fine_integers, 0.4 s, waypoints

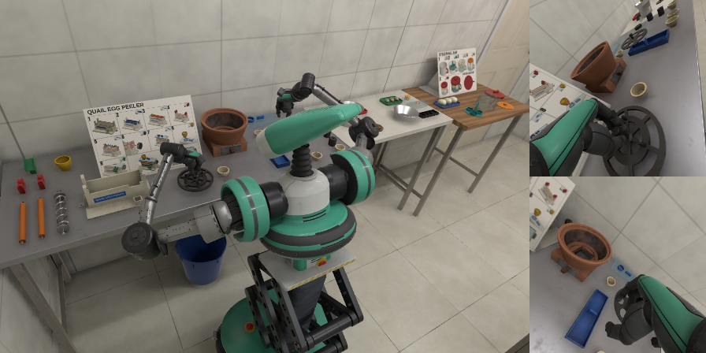R 505 -174 232, 0 0 -100, 100 3 0, 26, tips 15 19 124, 15 75 125, 7 43 74, -10 40 66, -22 39 60. L 490 227 62, 6 -6 -100, -70 71 -8, 2, tips 15 -37 125, 25 -55 126, 6 -54 125, -10 -41 60, -21 -40 55. Base. Camera -533 532 920, 66 -41 -63, -47 -88 9
50515,-17409,23153,-21827,-22581,-41,2575,1490,1856,12406,1477,7519,12540,667,4342,7373,-996,3996,6588,-2151,3908,5956,48998,22706,6151,-11767,28795,-1171,244,1453,-3697,12471,2453,-5462,12620,603,-5419,12500,-983,-4052,6043,-2081,-3980,5459,0,0,0

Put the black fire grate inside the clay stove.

50486,-17442,23158,-21895,-22474,2,2631,1499,1862,12408,1471,7502,12539,666,4343,7384,-998,3999,6603,-2110,3926,5846,49831,21765,12540,-11955,28699,-1045,0,1753,-5297,11870,2153,-4462,12220,626,-4827,12198,-983,-4152,5743,-2108,-4063,5189,-15,11,1
